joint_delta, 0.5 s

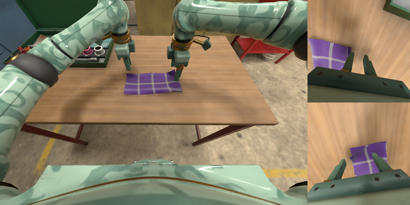R joints 110 25 -97 92 126 -103 5, 546 -97 46, 3 0 -100, -100 -6 -2, 80. L joints 89 21 -66 78 121 -132 14, 596 123 36, 0 0 -100, 100 6 0, 28. Torso joints 217. Base. Head 0 60. Camera 188 0 383, 50 0 -87, 0 -100 0

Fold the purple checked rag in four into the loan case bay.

R503464518385544457421482 L540542468614586485625507
